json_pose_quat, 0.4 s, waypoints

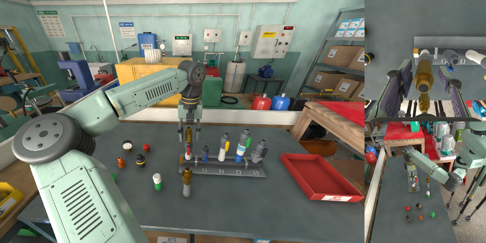R 671 -20 176, 0 0 -100, -4 -100 0, 50. Base. Camera 245 1 515, 84 1 -54, 2 -100 0
{"arm": {"position": [0.671, -0.020, 0.176], "rotation": [0.000, 1.000, -0.020, 0.000], "gripper": 0.050}, "base": [0.000, 0.000, 0.000]}

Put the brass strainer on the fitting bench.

{"arm": {"position": [0.672, -0.018, 0.176], "rotation": [0.000, 1.000, -0.025, 0.000], "gripper": 0.017}}
